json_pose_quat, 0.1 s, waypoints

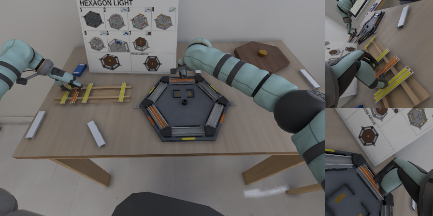R 644 52 39, 1 0 -100, 92 38 0, 0, tips 18 37 67, 15 40 105, 5 37 62. L 490 486 26, 0 0 -100, -21 98 0, 16, tips 14 -19 90, 14 -59 92, 5 -37 62. Base. Head 12 46. Camera 146 19 493, 57 14 -81, 21 -98 -3
{"right": {"position": [0.644, 0.052, 0.039], "rotation": [0.004, 0.556, 0.831, 0.000], "gripper": 0.000, "thumb": [0.018, 0.037, 0.067], "index": [0.015, 0.040, 0.105], "middle": [0.005, 0.037, 0.062]}, "left": {"position": [0.490, 0.486, 0.026], "rotation": [0.000, 0.108, -0.994, 0.002], "gripper": 0.016, "thumb": [0.014, -0.019, 0.090], "index": [0.014, -0.059, 0.092], "middle": [0.005, -0.037, 0.062]}, "base": [0.000, 0.000, 0.000], "head": [0.210, 0.802]}

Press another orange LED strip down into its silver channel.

{"right": {"position": [0.644, 0.050, 0.039], "thumb": [0.018, 0.038, 0.068], "index": [0.014, 0.040, 0.105], "middle": [0.005, 0.036, 0.063]}, "left": {"position": [0.489, 0.486, 0.026], "rotation": [0.000, 0.110, -0.994, 0.002], "gripper": 0.017, "thumb": [0.013, -0.018, 0.091]}, "head": [0.198, 0.802]}
